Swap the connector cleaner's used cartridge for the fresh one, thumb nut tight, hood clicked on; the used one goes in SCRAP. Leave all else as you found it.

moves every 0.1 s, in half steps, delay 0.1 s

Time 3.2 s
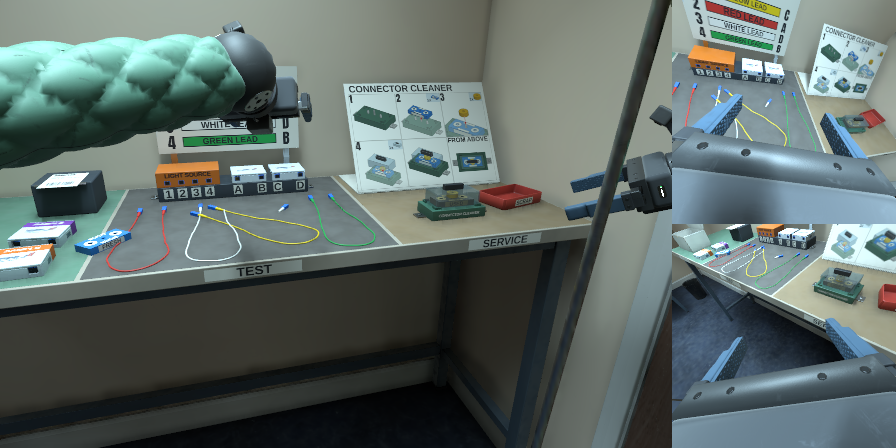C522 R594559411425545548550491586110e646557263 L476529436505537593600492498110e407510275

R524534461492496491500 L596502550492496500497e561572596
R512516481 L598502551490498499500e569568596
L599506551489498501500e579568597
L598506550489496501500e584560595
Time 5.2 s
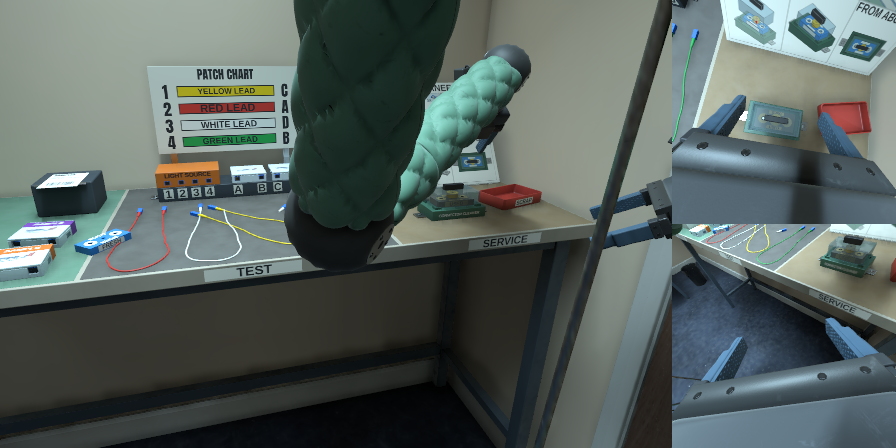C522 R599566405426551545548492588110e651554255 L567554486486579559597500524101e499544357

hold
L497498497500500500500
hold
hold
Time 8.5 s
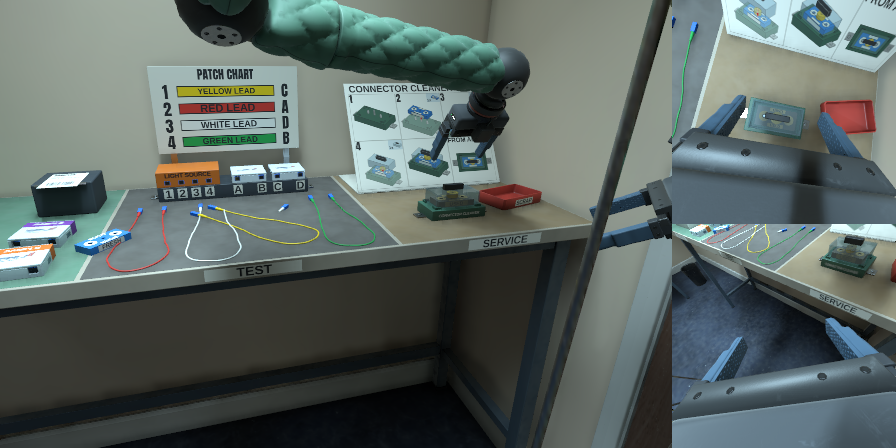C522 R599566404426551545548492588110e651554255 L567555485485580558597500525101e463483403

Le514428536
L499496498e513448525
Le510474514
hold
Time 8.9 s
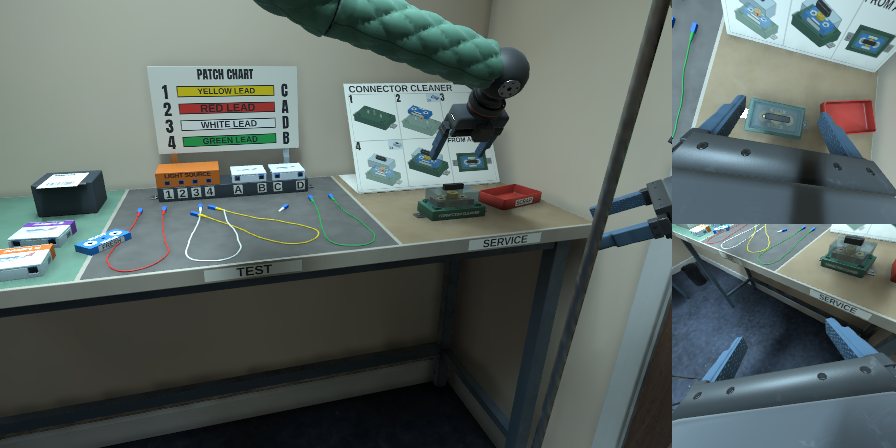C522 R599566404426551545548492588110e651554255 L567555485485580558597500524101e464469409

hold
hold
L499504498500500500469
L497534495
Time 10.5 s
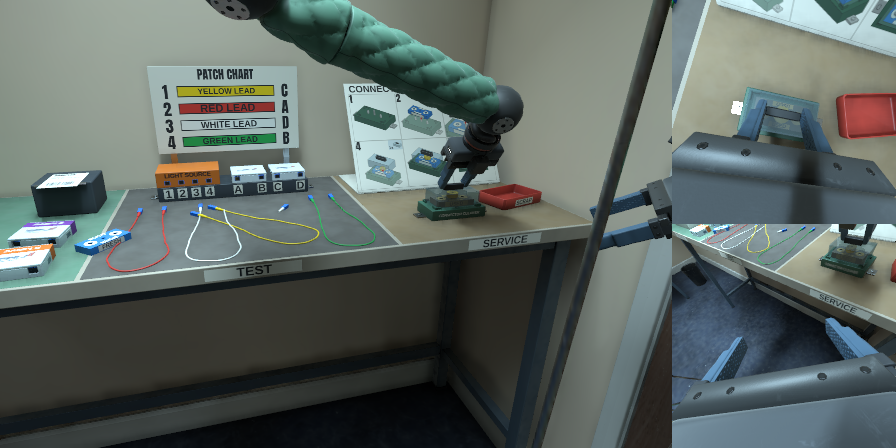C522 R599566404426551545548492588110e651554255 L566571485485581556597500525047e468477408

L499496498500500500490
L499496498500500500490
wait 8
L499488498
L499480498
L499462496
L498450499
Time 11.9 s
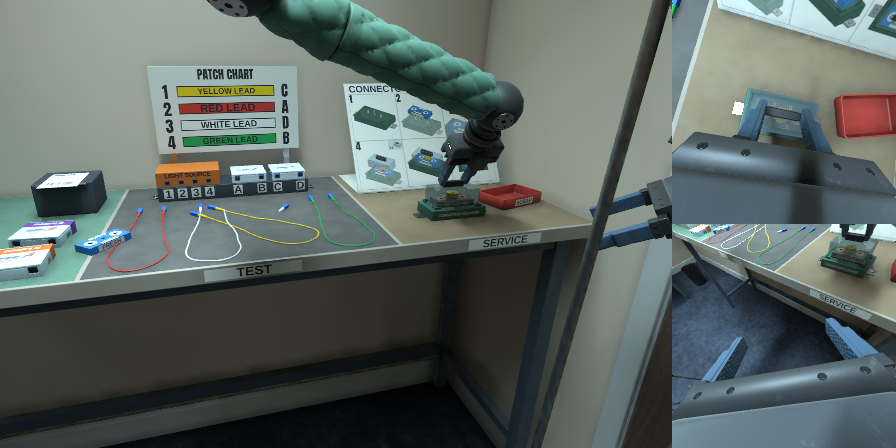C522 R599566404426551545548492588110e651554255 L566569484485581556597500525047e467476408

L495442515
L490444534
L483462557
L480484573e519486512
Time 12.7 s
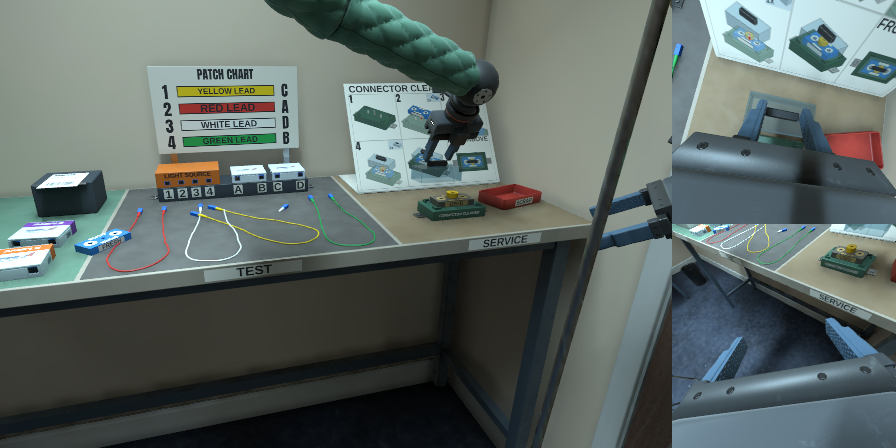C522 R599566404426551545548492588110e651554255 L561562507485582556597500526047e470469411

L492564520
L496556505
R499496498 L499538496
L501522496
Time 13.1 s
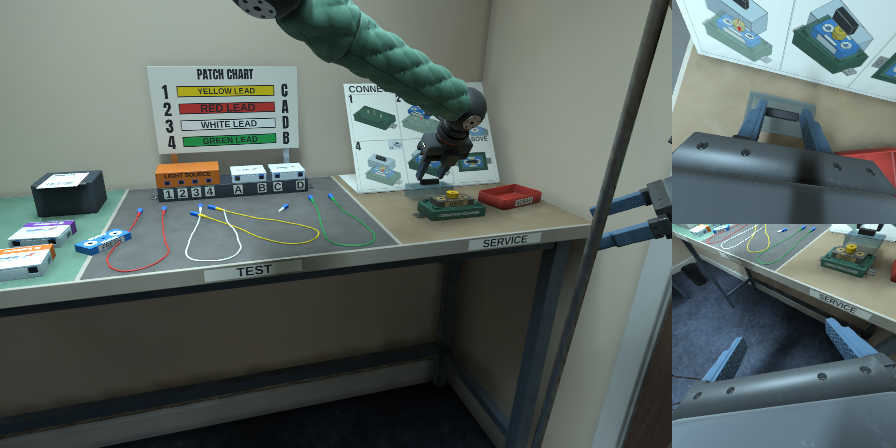C522 R599566404426551545548492588110e651554254 L559575511485581556597500525047e476476411

L499512496
hold
hold
L500498500500500500500
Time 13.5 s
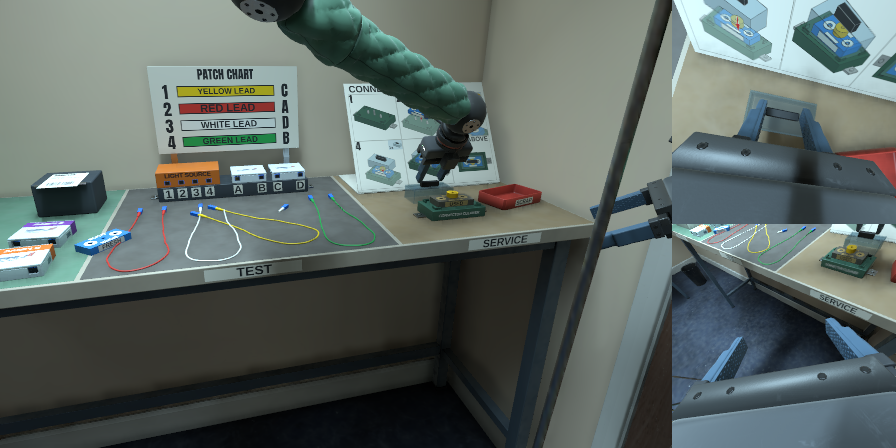C522 R599565404426551545548492588110e651554255 L559576511486581557597499525047e476478410

hold
hold
hold
hold
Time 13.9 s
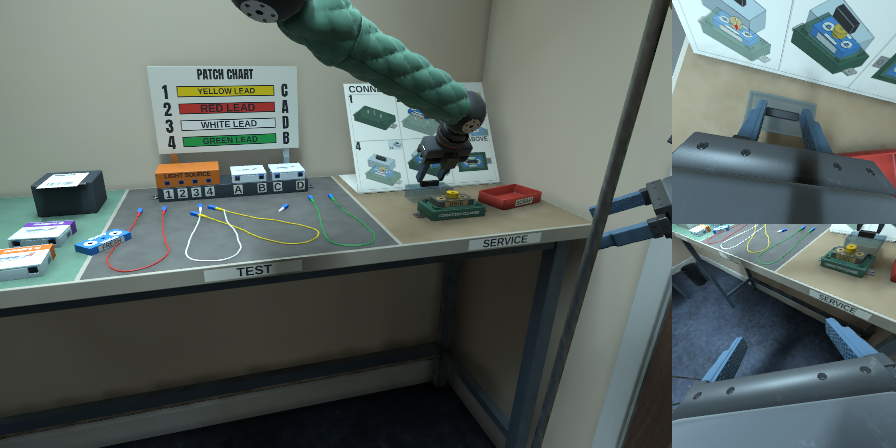C522 R599566405426551545548492588110e651554255 L560576512486581557597499525047e476478410

L499494496
hold
hold
hold
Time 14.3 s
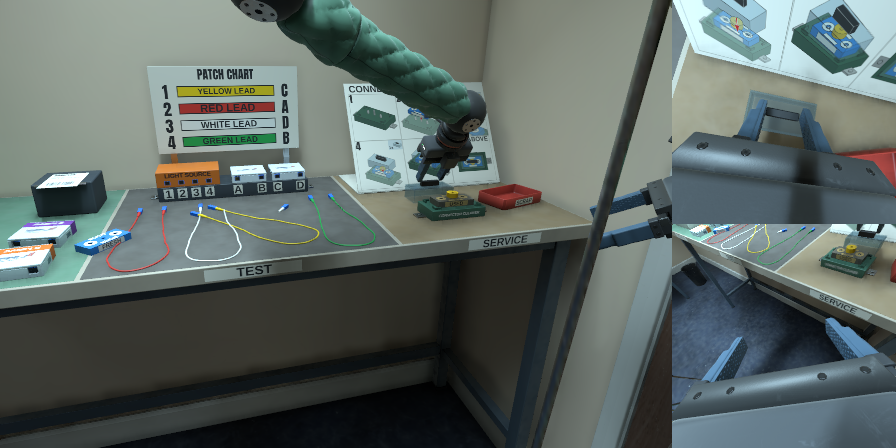C522 R599566404426551545548492588110e651554255 L560575512486581557597499525047e476477410

hold
L499496498500500500519
hold
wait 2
L501498498
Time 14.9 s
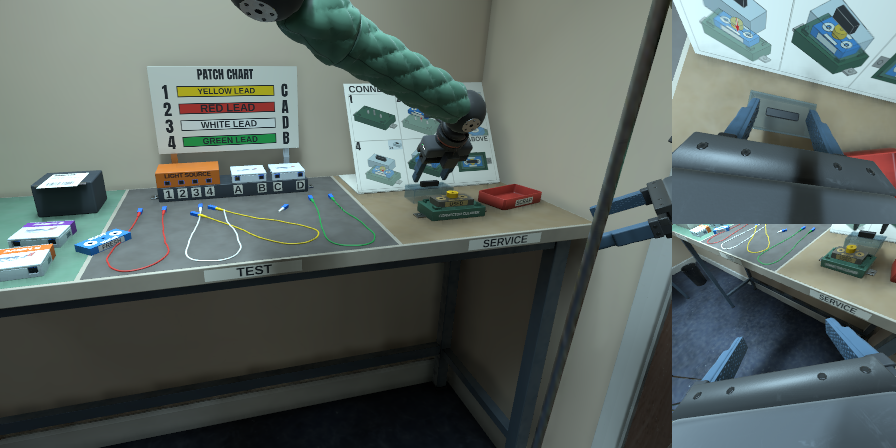C522 R599565404426551545548492588110e651554255 L559575512485581557597499525066e476477410

hold
L499492496
L498482493498500501500
L500468487494502500500
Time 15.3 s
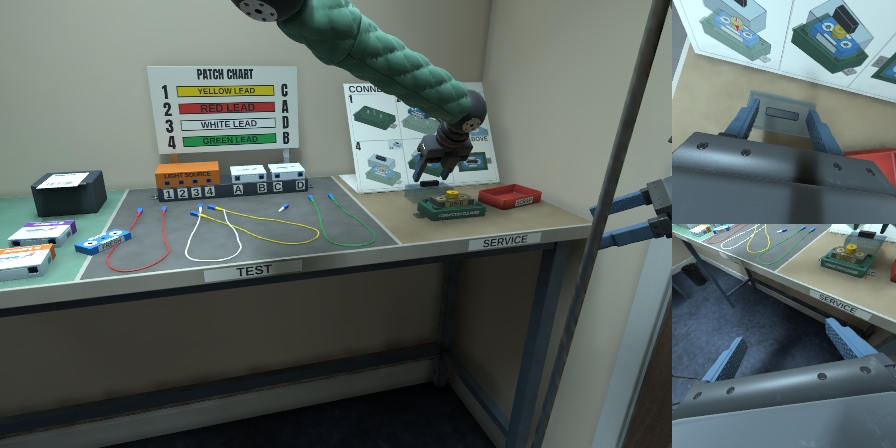C522 R599566404426551545548492588110e651554255 L559575512485581557597500525066e476477410

L504454480487508500500
L505456470480514498500
L509472457473516498500
L512490447470518497492
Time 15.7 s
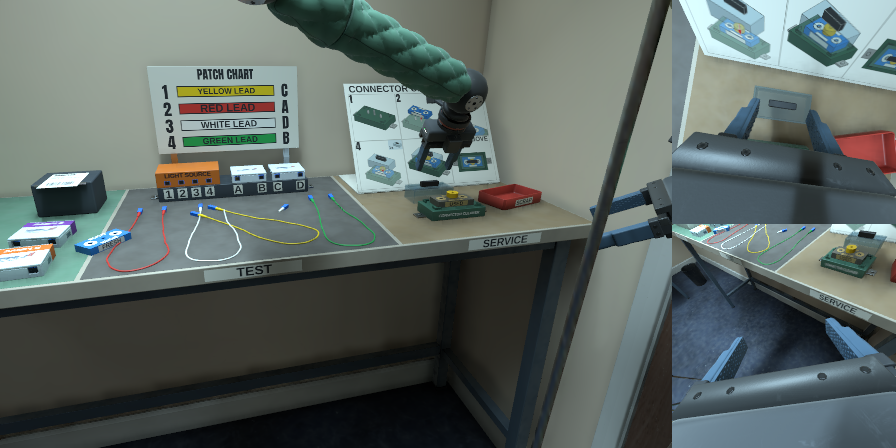C522 R599565404426551545548492588110e651554255 L560567507489587549598502519066e472472411

L516496446468520496500
L514496448467518498484
L512500445467518498500
L512502445467520498492
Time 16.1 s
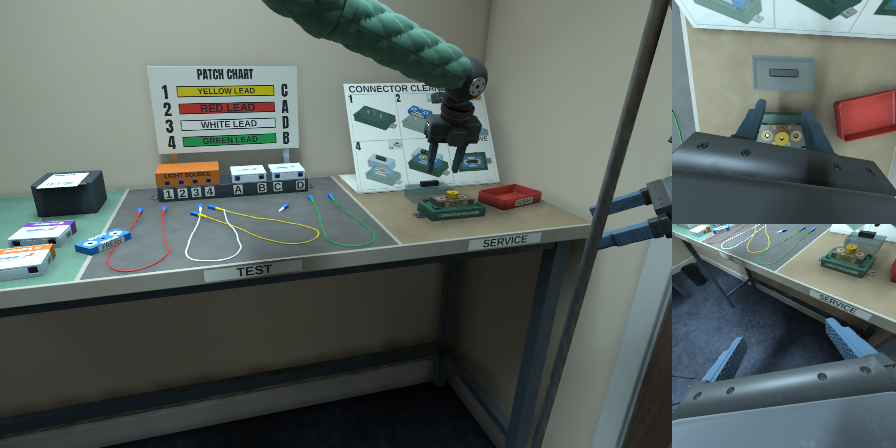C522 R599566404426551545548492588110e651554255 L564567496496596528600503505050e470470411

L511504445470518497500e511504503
L511508449471518498500
L508520459473516498500
L506532473478512497500
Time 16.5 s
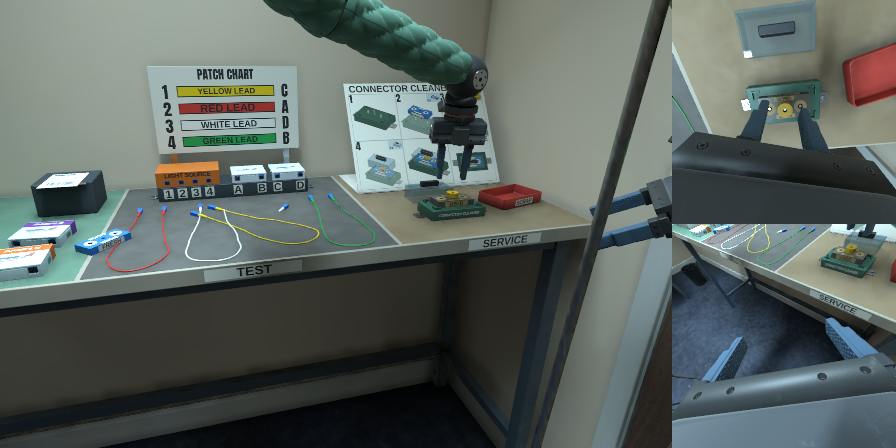C522 R599565404426551545548492588110e651554255 L566569485500600507600501490042e470470411

L502536488
L500534494
L499526498
L499512498
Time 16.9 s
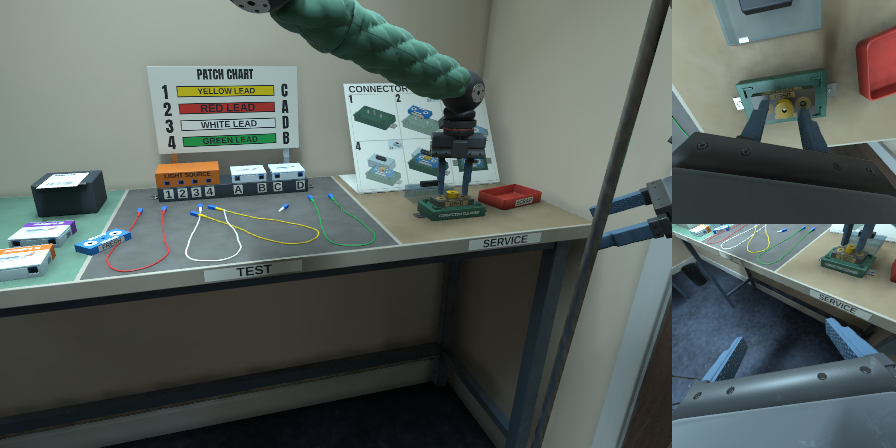C522 R599566404426551545548492588110e651554255 L567577483501600500599499487042e473475411

L499504498
hold
L499498498499500502460
L499496498499500502460
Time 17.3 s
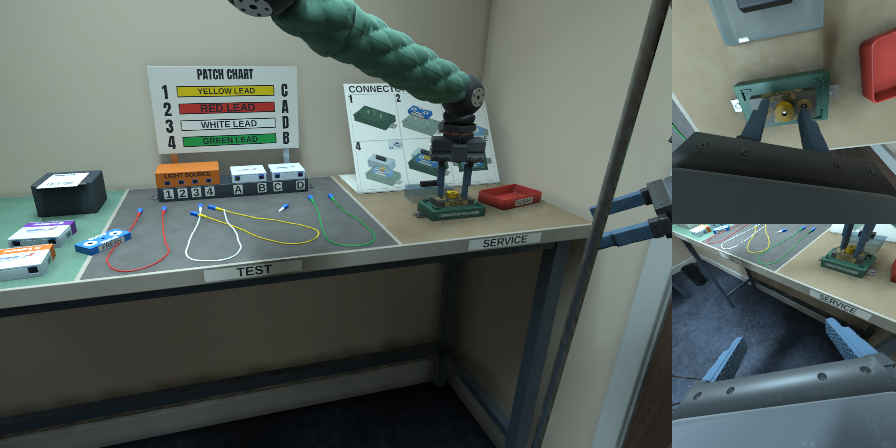C522 R599565404426551545548492588110e651554255 L567578483501600500599499487042e474476410

L499496498500500500460
L499496498500500500460
hold
hold
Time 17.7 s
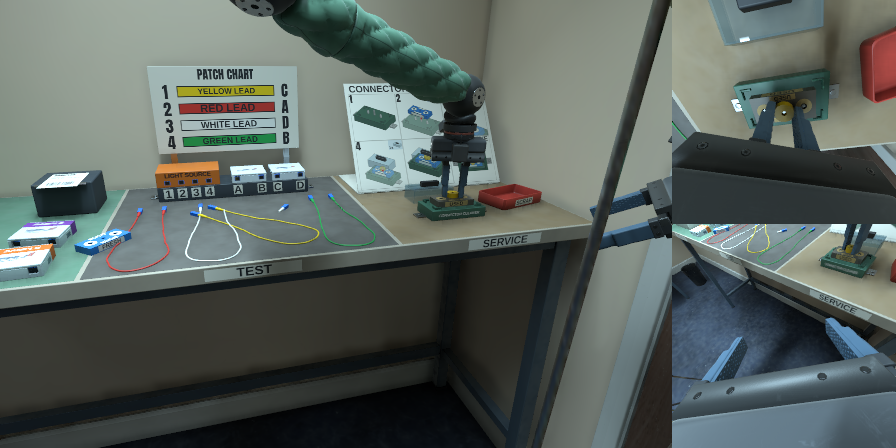C522 R599566404426551545548492588110e651554255 L567578483500600500599500487024e474476410

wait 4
L499498498500478500500
L499498498500450500500e509510498
L499498498500422500500
L499496498500402500500
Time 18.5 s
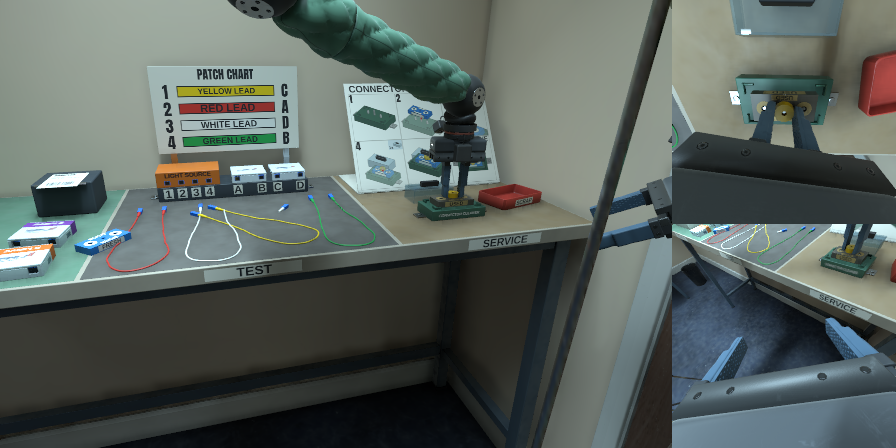C522 R599566404426551545548492588110e651554255 L567578483500600500600500504024e474476410

L499496498502390501500e507522492
L497496497502388501500
L497496497500388500500
L497496497500386500500e509526492
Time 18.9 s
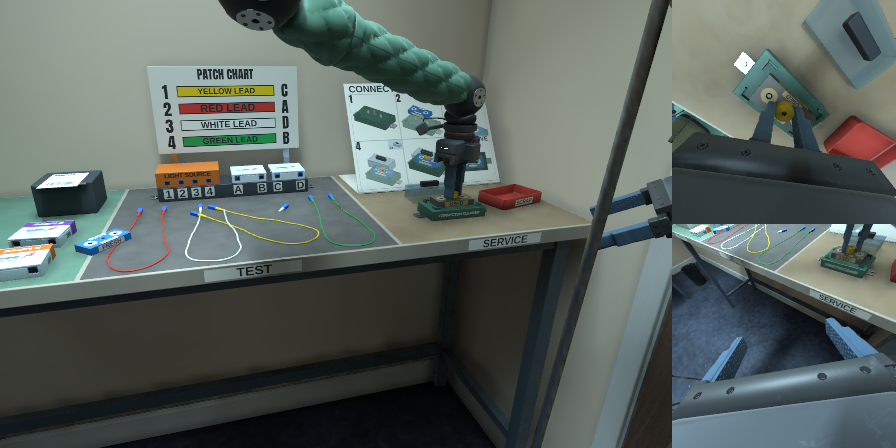C522 R599566404426551545548492588110e651554255 L567578483500600500563500578024e474480408

L497496497500388500500
L497496497500388500500
L497496497500386500500e512528489
L497496497500386500500
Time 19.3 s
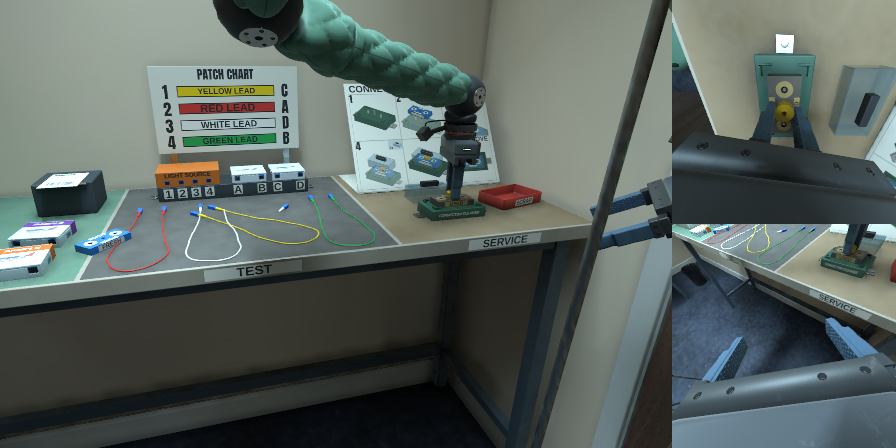C522 R599566404426551545548492588110e651554254 L567578483500600500486500599024e473485406

L497496495500388500500
L497496495500388500500e512528489
L497496495500388500500
L497496495500388500500
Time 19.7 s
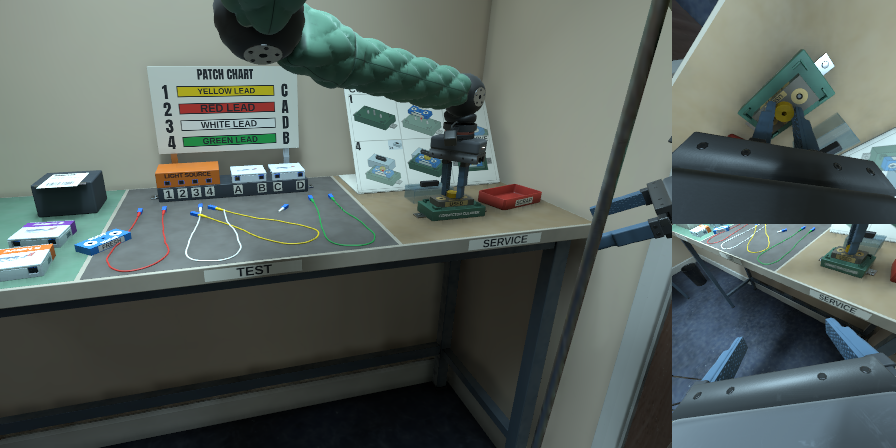C522 R599566404426551545548492588110e651554254 L567578483500600500418500558024e474491403

L497496495500386500500e515532486
L497496495500386500500
L497496495500390500500
L497496495500394500500e517530486
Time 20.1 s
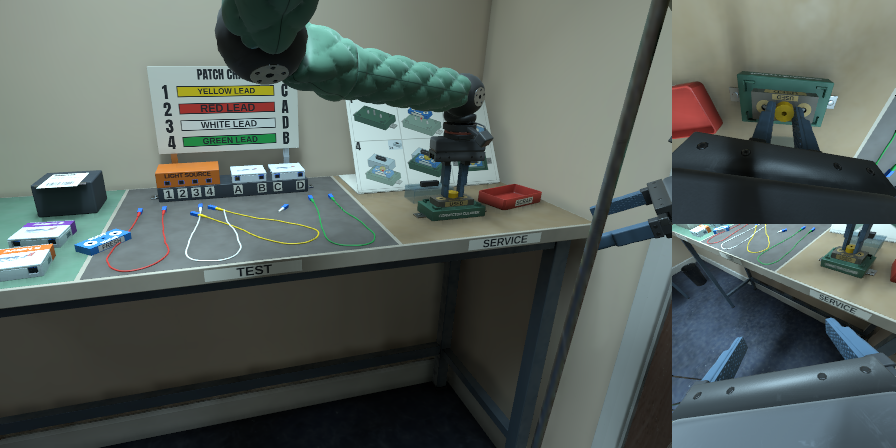C522 R599566404426551545548492588110e651554254 L567578483500600500402500480024e475497400

L499496496500408500500
L499496496500434500500
L499496496500464500500
hold
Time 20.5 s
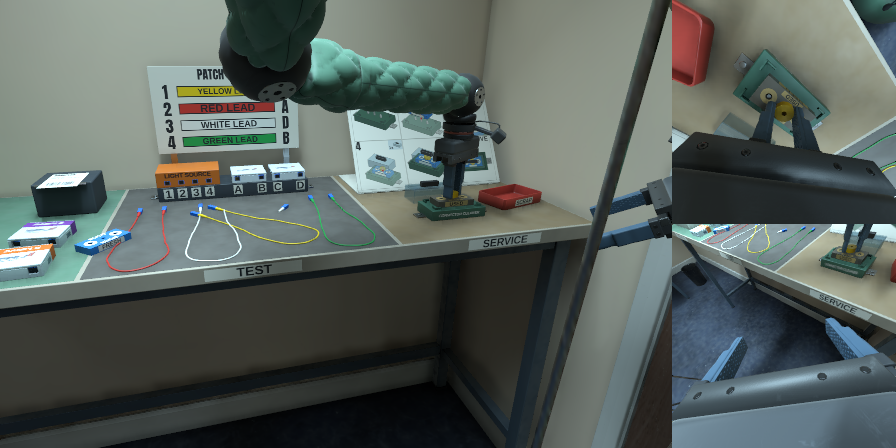C522 R599566404426551545548492588110e651554254 L567578483500600500430500429024e476503397

hold
L499496498500500500500
hold
hold
hold
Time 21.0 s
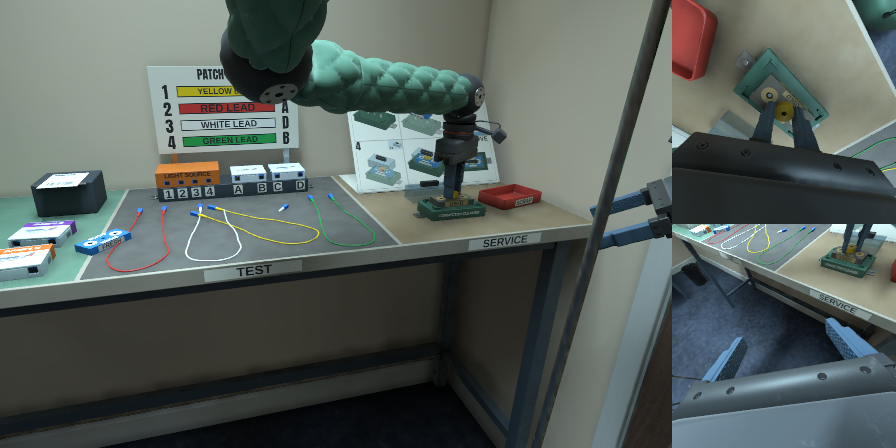C522 R599566404426551545548492588110e651554255 L567578483500600500432500427024e477503396

L499496498500500500500
hold
hold
hold
L499496498500500500511
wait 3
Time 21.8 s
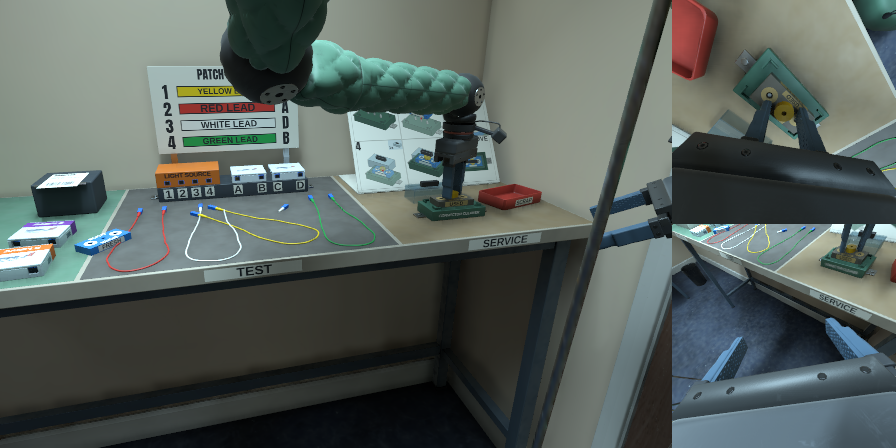C522 R599566404426551545548492588110e651554255 L566578483500600500432500427035e477503396

hold
L501498498500516500500
L501498496500540500500
L499496496500568500500
L499496496500594500500e499470518
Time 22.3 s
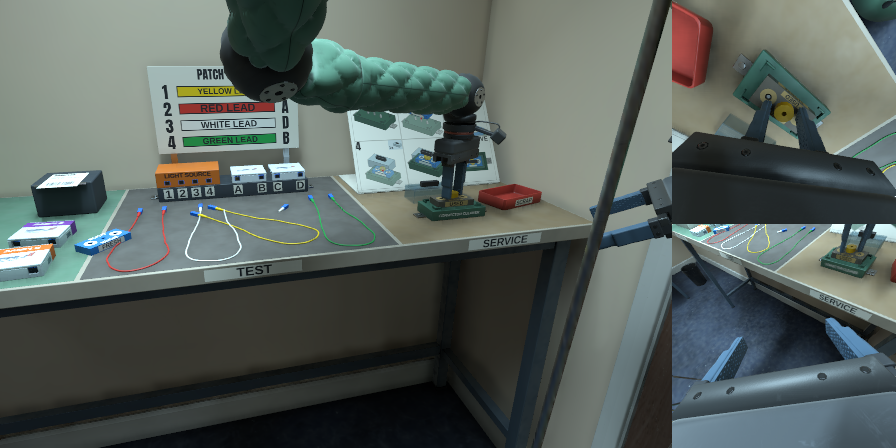C522 R599566404426551545548492588110e651554255 L567578483500600500423500436035e477502397

L499496498500610500500
L498494499500616500500
L499498498498616499500e502470520
L499496498500614500500
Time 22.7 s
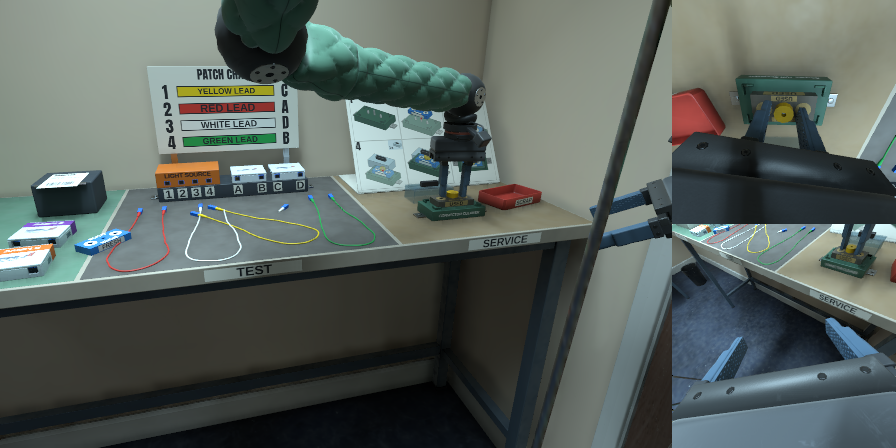C522 R599566404426551545548492588110e651554255 L567578483500600500400500506035e475496400

L499496498500616500500
L499496498500614500500e507470519
L499496498498614499500
L498494499500616500500
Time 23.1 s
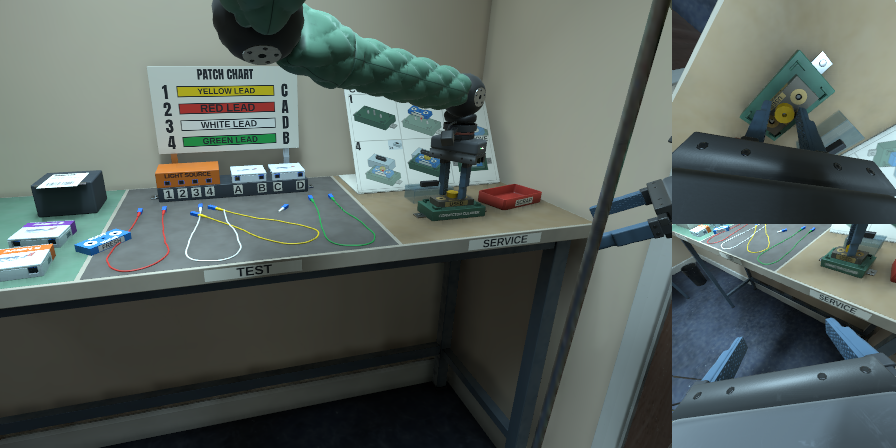C522 R599566404426551545548492588110e651554255 L567578483500600500437500578035e474490404

L499498498500614500500e508478515
L500496500500616500500
L501496498500614500500
L501496498500616500500e510478514
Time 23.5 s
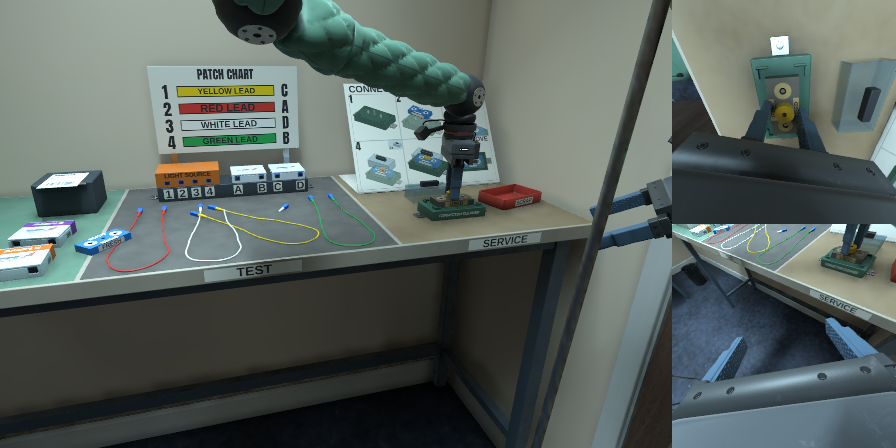C522 R599566404426551545548492588110e651554255 L567578483500600500516500599035e473484407

L499496498500616500500
L499496498500616500500
L499498498500614500500e511482512
L499498498500616500500
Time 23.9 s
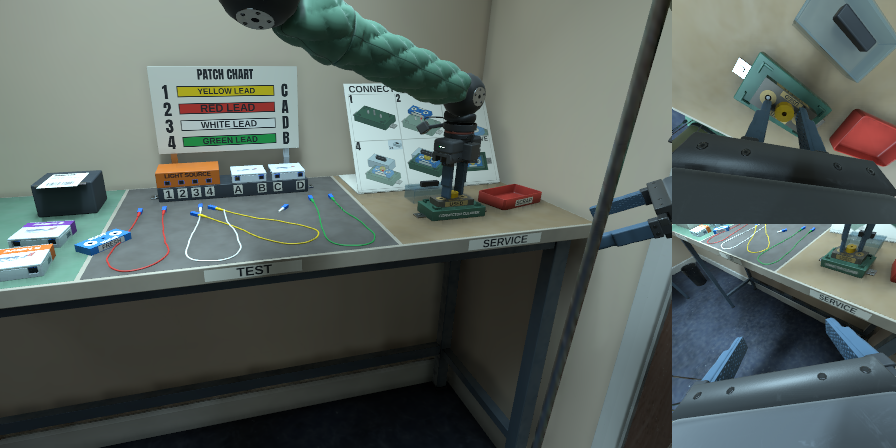C522 R599566404426551545548492588110e651554255 L567578483500600500584500554035e474479409

L499496498500616500500
L499496498500614500500e512484510
L499496498500602500500
L501494498500580500500
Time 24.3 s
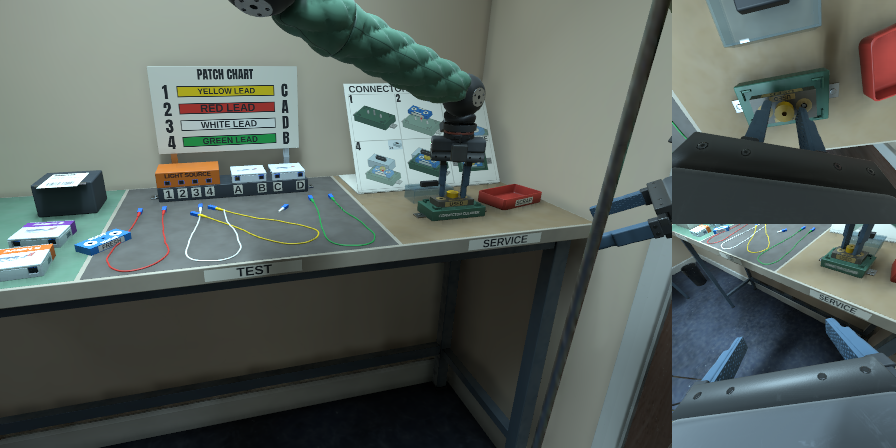C522 R599566404426551545548492588110e651555255 L567578483500600500597500474035e474475411

L501498498500548500500
L499498498500520500500
L499496498
L499496498500500500465
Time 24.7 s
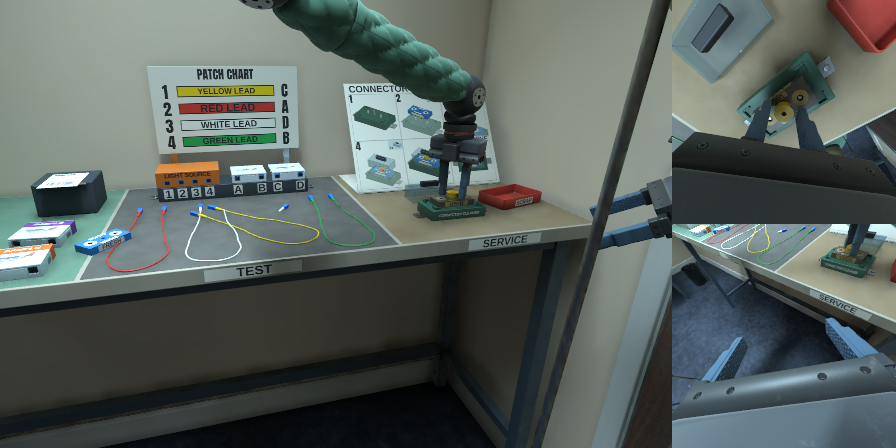C522 R599566404426551545548492588110e651555255 L567578483500600500579500439035e474473412

hold
hold
hold
hold
L499498498501486498500
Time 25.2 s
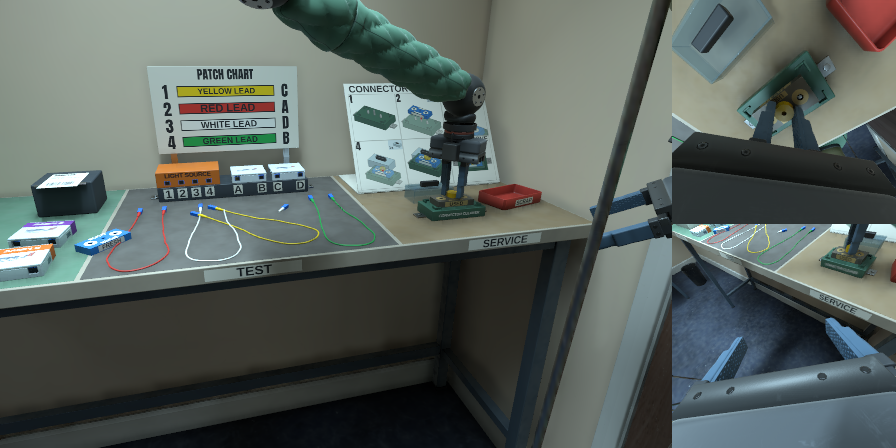C522 R599566404426551545548492588110e651555255 L567578483500600500579500439024e474473412

L499498498501462498500e508508500
L499498498500432500500
L499498498500406500500
L499498498500390500500e509524492
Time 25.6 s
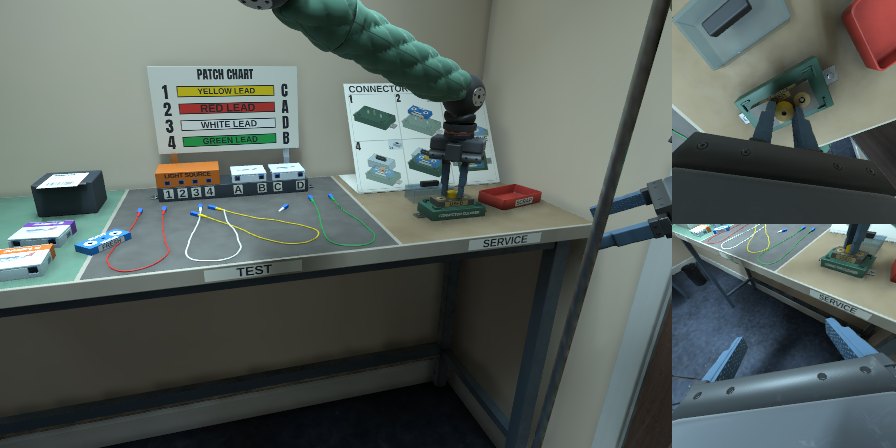C522 R599566404426551545548492588110e651555255 L567578483500600500592500461024e474474411

L499498498501386498500
L499498498501384498500e507524492
L499498498501386498500
L499498498501386498500
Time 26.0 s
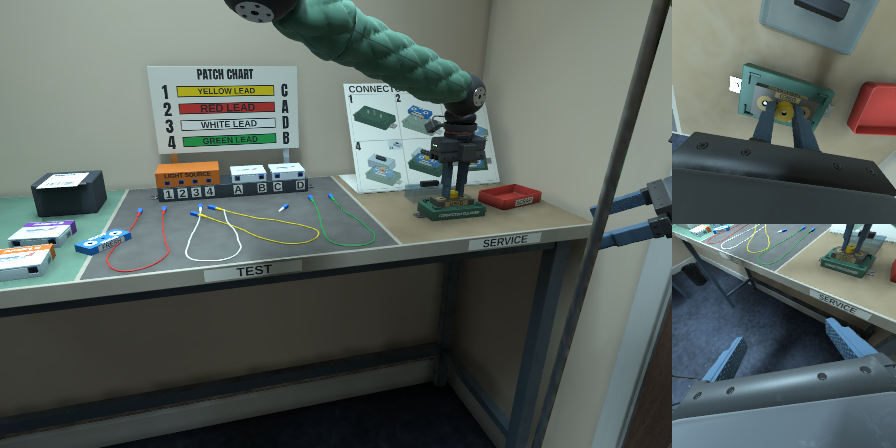C522 R599566404426551545548492588110e651554255 L567578483500600500591500541024e474478409

L499498498500382500500e507528490
L497496497500384500500
L497496497500386500500e509526490
L497496497500384500500
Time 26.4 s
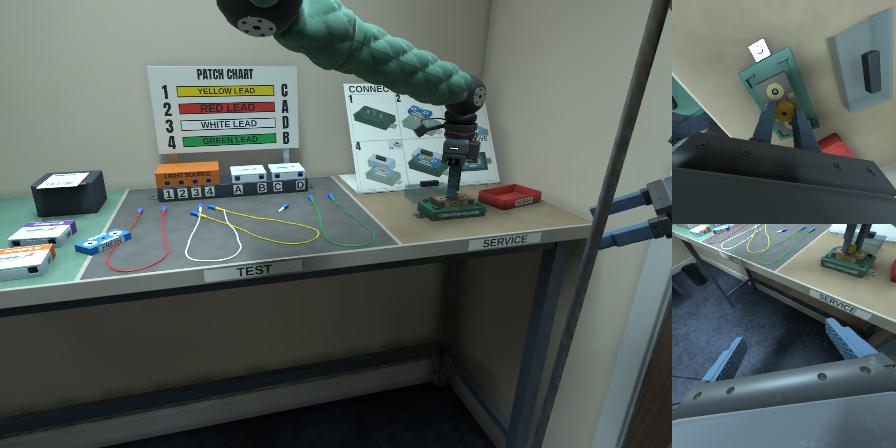C522 R599566404426551545548492588110e651555255 L567578483499600500531500595024e474483407

L497496497500386500500e510526488
L497496497501386498500
L497496495500386500500
L497496495500384500500e512530489
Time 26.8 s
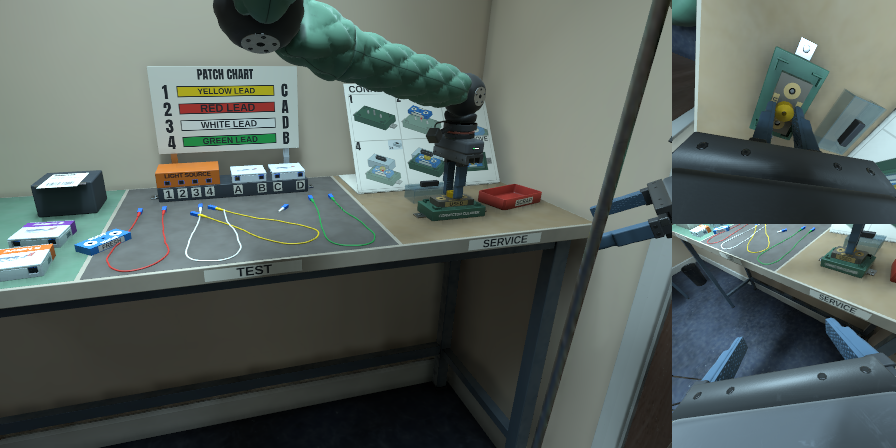C522 R599566404426551545548492588110e651554254 L567578483500600500450500587024e474488404

L497496495500384500500
L497496495500384500500
L497496495500386500500e517530486
L497496495500384500500
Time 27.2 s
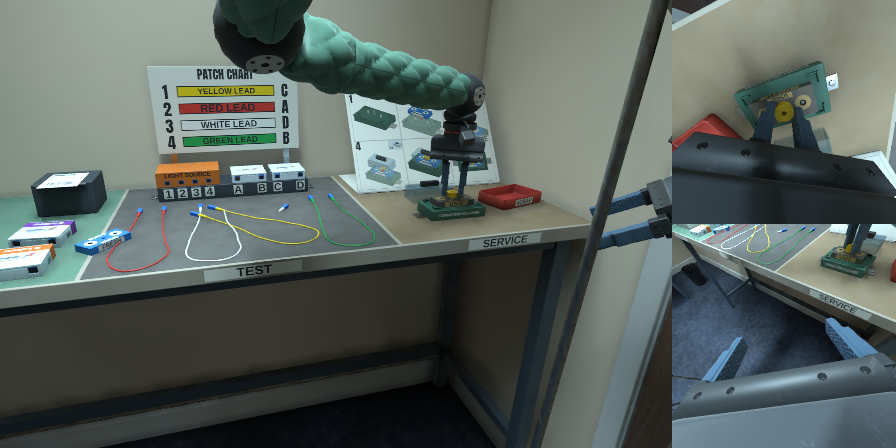C522 R599566404426551545548492588110e651555254 L567578483500600500402500522024e474495401

L499496496500386500500
L499496496500398500500e519530487
L499496496500420500500
L499498496500450500500
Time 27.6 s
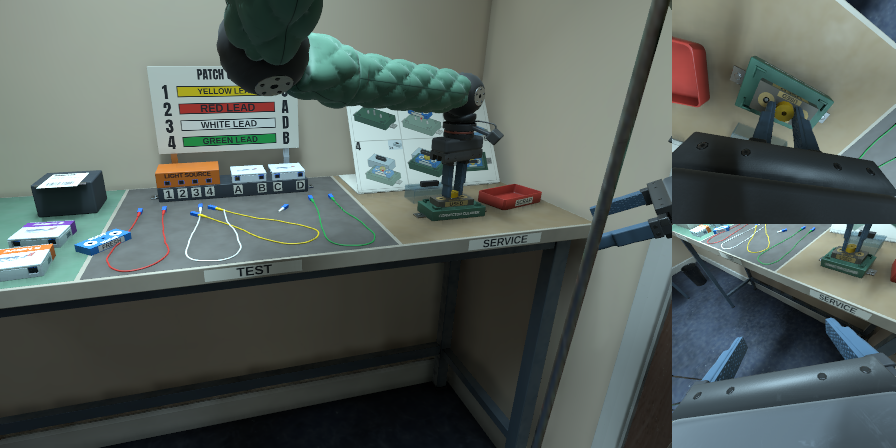C522 R599566404426551545548492588110e651554254 L567577483500600500417500445024e476501397

hold
hold
L499496498500500500500
hold
hold
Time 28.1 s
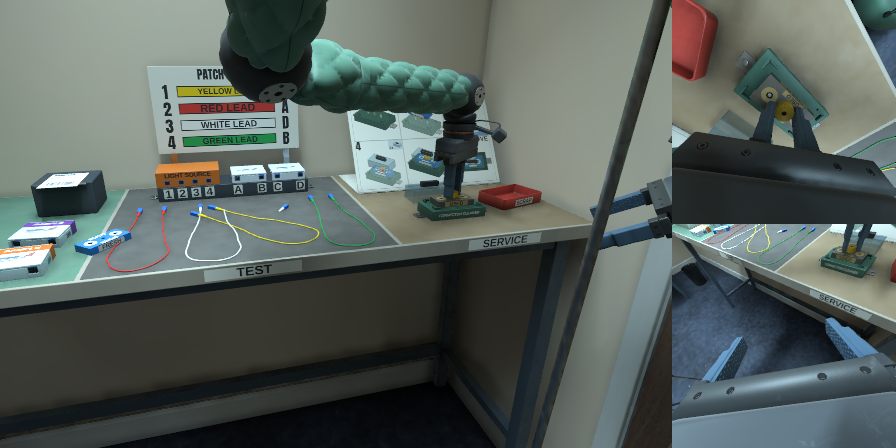C522 R599566404426551545548492588110e651554255 L567577483500600500431500427024e476503396

hold
hold
L499496498500500500500
hold
hold
hold
L499496498500500500511
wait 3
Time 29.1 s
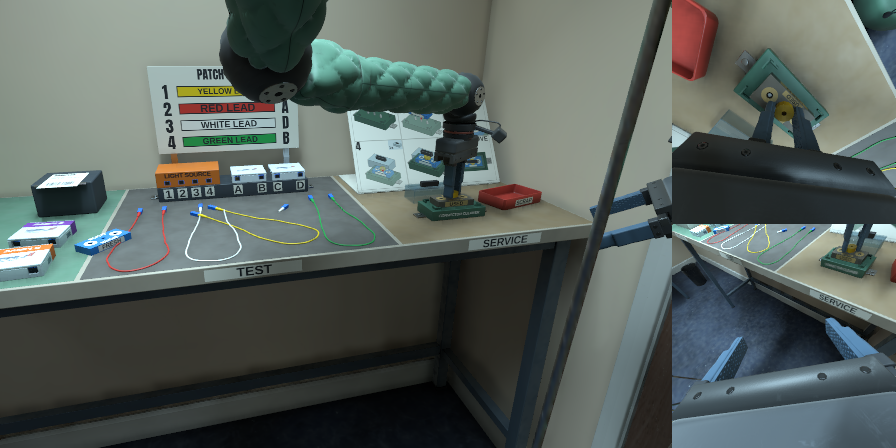C522 R599566404426551545548492588110e651554255 L567577483500600500431500427034e477503396

L499498498500508500500
L499498496500530500500
L501498496500556500500
L501496496500584500500
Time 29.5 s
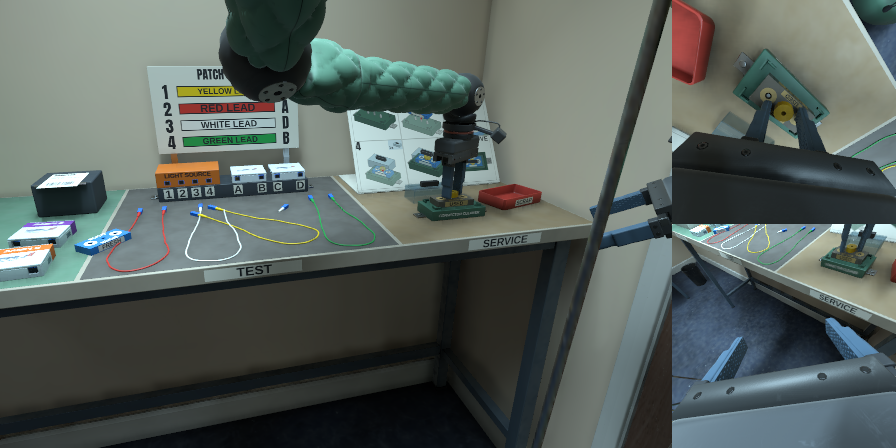C522 R599566404426551545548492588110e651554255 L566578483500600500425500434035e476502397

L499496498500604500500e500468521
L498496499500612500500
L498496499500614500500
L499496498498614499500e504468522
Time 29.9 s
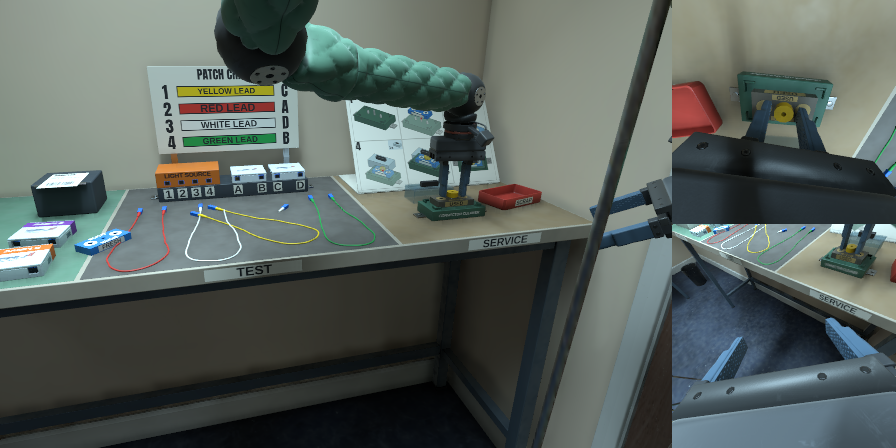C522 R599565404426551545548492588110e651554255 L567578483500600500400500498035e475497400

L499496498500616500500
L498496499500614500500
L499498496500612500500e507474517
L501494498500612500500
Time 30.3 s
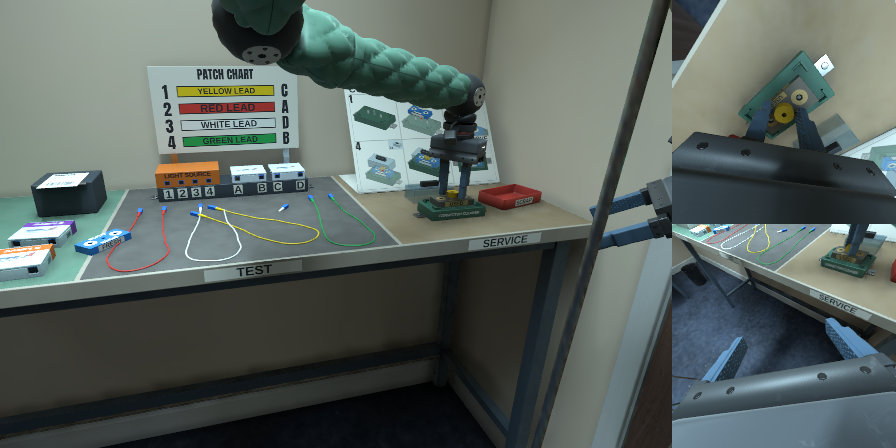C522 R599566404426551545548492588110e651555255 L567578483500600500432500573035e474490403

L499496498500616500500
L499496498500616500500e510476516
L499496498500616500500
L500496500500614500500
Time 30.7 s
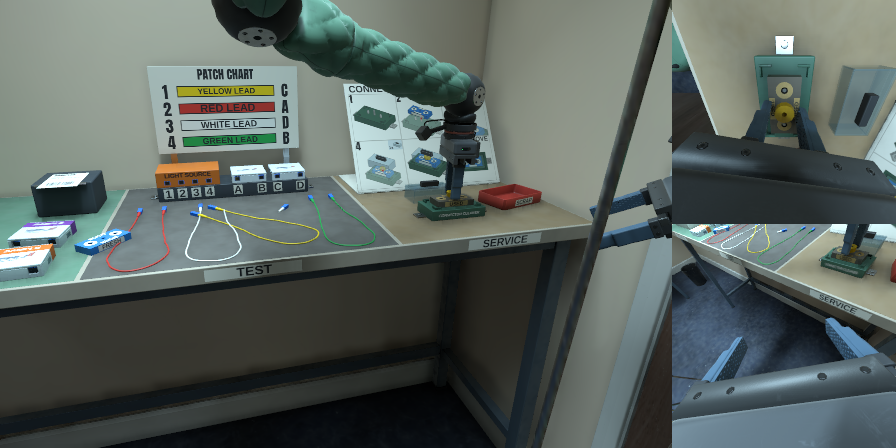C522 R599566404426551545548492588110e651554255 L567578483500600500508500600035e473484406

L501498498500616500500e509480511
L499496498500614500500
L499494498500614500500
L499498498500616500500e511482512
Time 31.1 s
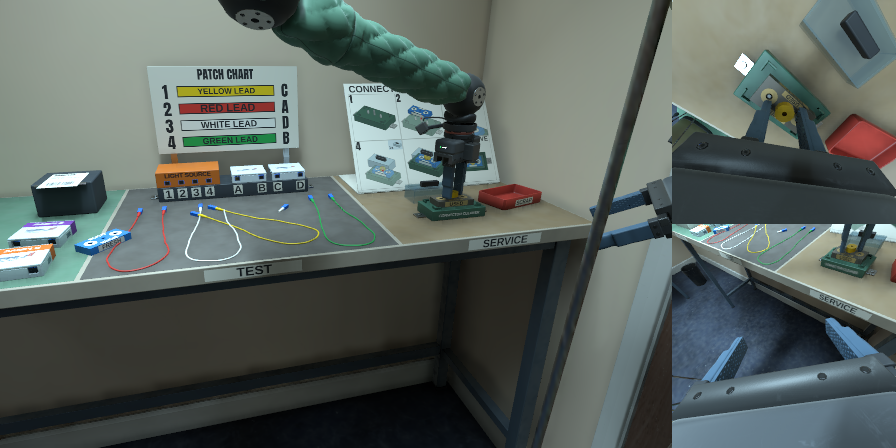C522 R599566404426551545548492588110e651554255 L567577483500600500579500561035e473479409

L499496498500618500500
L498494499500616500500
L499498496500608500500e512486508
L501498498500588500500
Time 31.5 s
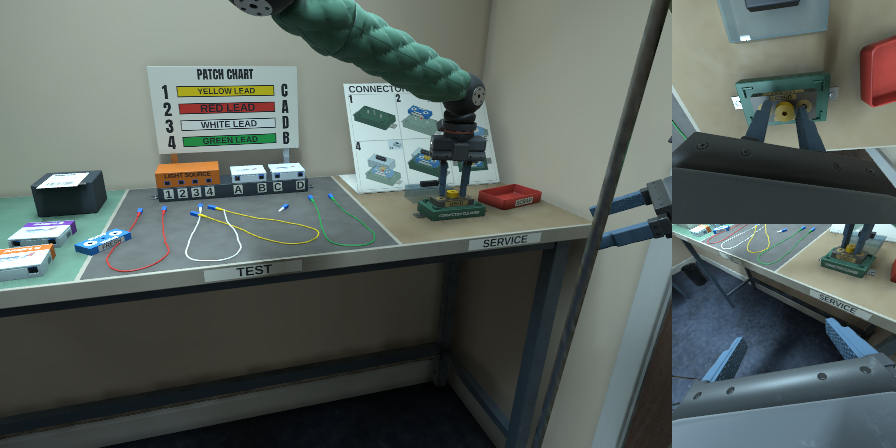C522 R599566404426551545548492588110e651555255 L567577483500600500598500482035e474475411

L501496498500562500500
L499498498500530500500
L499496498
hold
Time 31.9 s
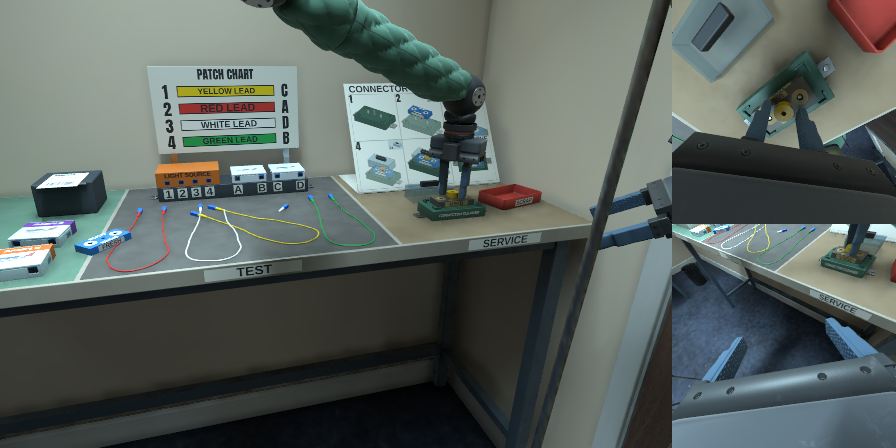C522 R599566404426551545548492588110e651554255 L567578483500600500579500439035e474473412

L499496498500500500465
hold
hold
hold
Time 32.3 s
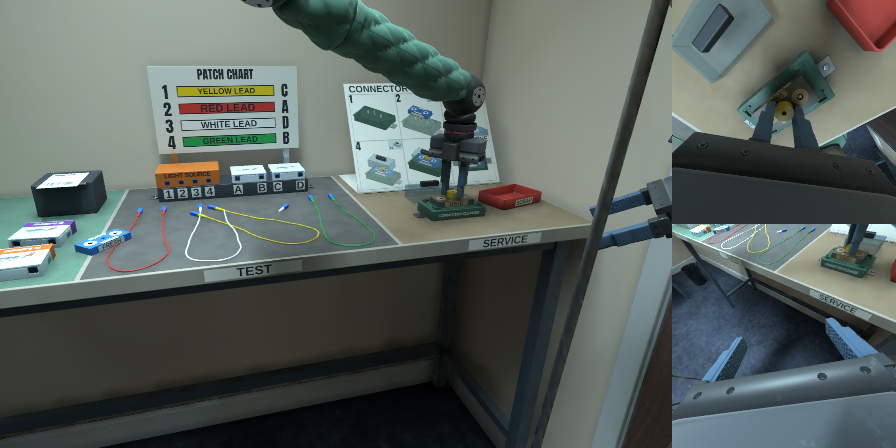C522 R599566404426551545548492588110e651554255 L567578483500600500579500439024e474473412

L501496498500492500500
L501496498501472498500
L501496498501446498500
L499496498500416500500e507514496
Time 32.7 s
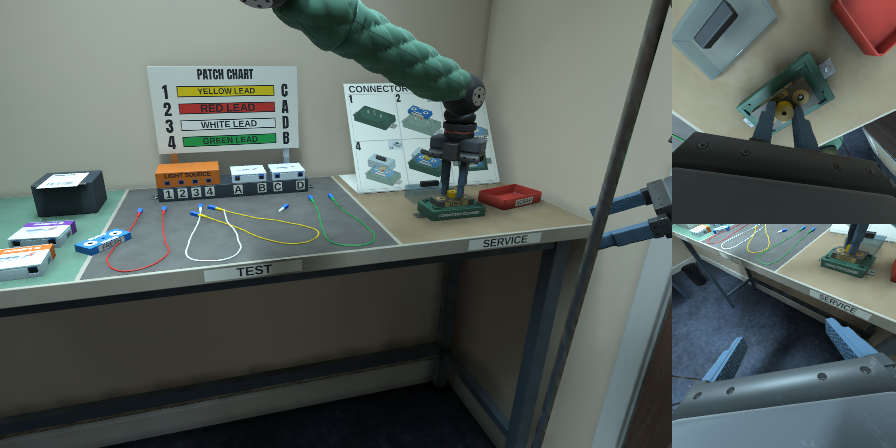C522 R599566404426551545548492588110e651554255 L567577483500600500584500446024e474473411

L499496498500396500500
L499496498500388500500
L499496498500386500500e508524494
L499496498500384500500
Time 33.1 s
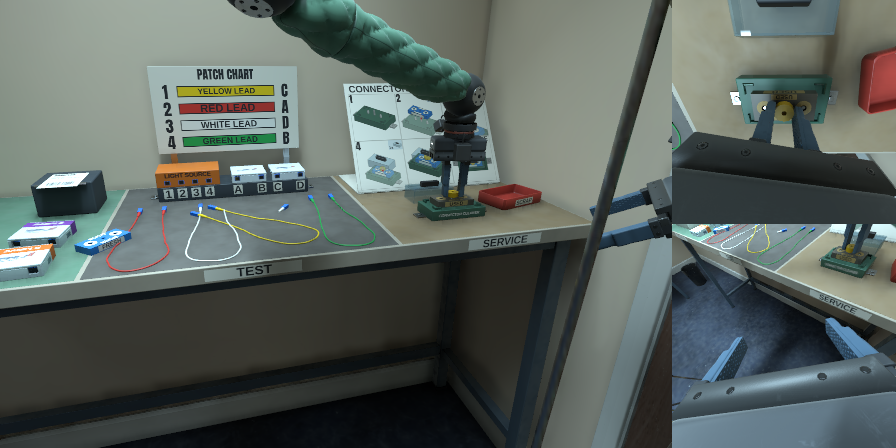C522 R599566404426551545548492588110e651554255 L567577483500600500600500502024e474477410

L499496498500384500500
L499496498500386500500e511524493
L497496497500384500500
L497496497500386500500
